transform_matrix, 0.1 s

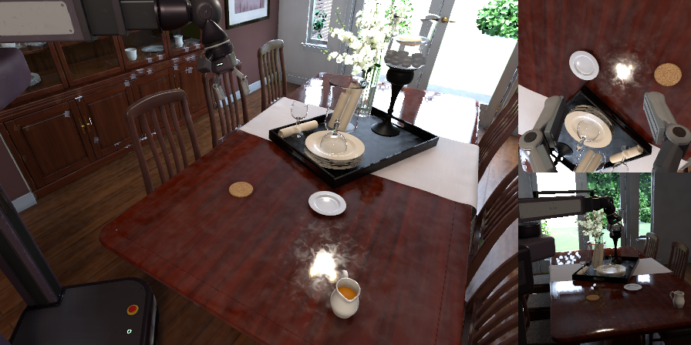R 685 -53 516, 28 -16 -95, -86 40 -32, 58. Camera 609 -816 819, 15 80 -58, 98 -18 1
matrix: -0.429 -0.860 0.276 0.685 -0.903 0.401 -0.155 -0.053 0.023 -0.315 -0.949 0.516; gripper: 0.058

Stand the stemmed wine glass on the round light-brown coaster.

matrix: -0.234 -0.908 0.348 0.722 -0.970 0.197 -0.139 0.003 0.057 -0.370 -0.927 0.519; gripper: 0.054
